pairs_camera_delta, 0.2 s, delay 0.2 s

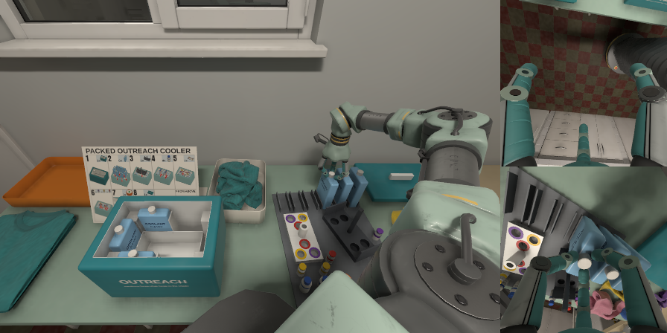R 309 26 813, 8 75 66, 99 -12 1, 26, tips 0 -17 147, 19 11 146, -19 11 146. L -605 184 74, 0 75 66, 79 -41 46, 142, tips 0 82 147, 71 -41 147, -71 -41 147. Base. Head -38 41. Camera 729, 0 -75 -66

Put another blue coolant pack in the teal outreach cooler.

R: position x=+0 y=-6 z=-5 grip=-26 thumb thumb_x=+0 thumb_y=+26 thumb_z=-16 index index_x=-33 index_y=-18 index_z=-22 middle middle_x=+32 middle_y=-19 middle_z=-22 | L: position x=+0 y=+0 z=+0 rotation rx=+0.0 ry=+0.0 rz=-0.1 | base forward=+0 left=+0 turn_left=+0.0 | head pan=+0.2 tilt=+0.0
